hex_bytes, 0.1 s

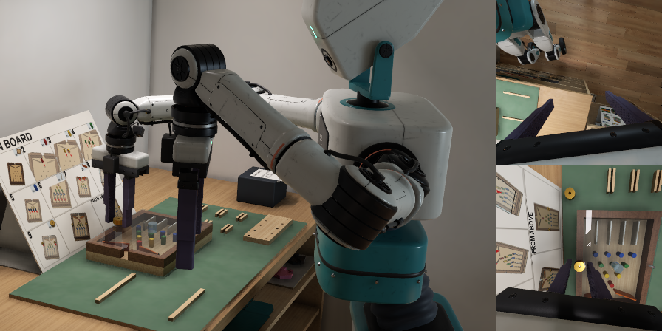R -259 666 1819, 0 100 0, 88 0 -48, 38. L -57 444 1134, 0 100 0, -2 0 -100, 128. Base. Camera 733, 2 27 96, 100 -7 0

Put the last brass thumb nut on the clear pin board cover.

80A7FE7A28007FF7D4B4D800800800800800800000800800800
